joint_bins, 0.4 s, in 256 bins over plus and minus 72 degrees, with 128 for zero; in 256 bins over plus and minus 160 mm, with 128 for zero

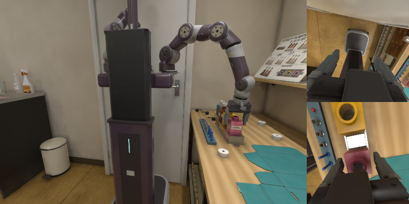R joints 116 48 36 74 27 31 -140, -64 -562 107, 26 0 -97, 0 -100 0, 80. L joints -36 5 28 119 0 28 36, 293 19 300, 0 0 -100, 0 -100 0, 94. Torso joints 831. Base. Camera -862 -266 394, 96 19 -23, 19 -98 -1

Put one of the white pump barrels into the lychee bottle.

123 116 129 137 128 127 134 216 128 128 128 128 128 128 128 255 128 128 128 128
